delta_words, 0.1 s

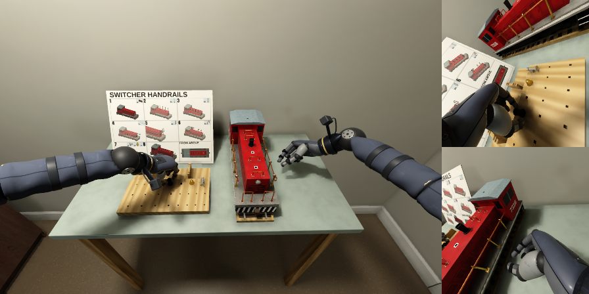R 228 488 485, -74 59 -31, -17 29 94, 4, tips 15 32 125, 16 60 125, 6 43 74, -10 40 66, -21 39 59. L -188 535 434, -9 99 11, -66 2 -75, 12, tips 15 -28 124, 15 -65 126, 6 -44 74, -10 -41 66, -22 -39 60. Base. Camera 1376, 0 65 76, 100 0 0

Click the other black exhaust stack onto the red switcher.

R right 0t500500499i500500500m500500499r500500500l500500500 L right 1 away 1 close 8t500496500i500506500m500500500r500500499l500499499 B500500500
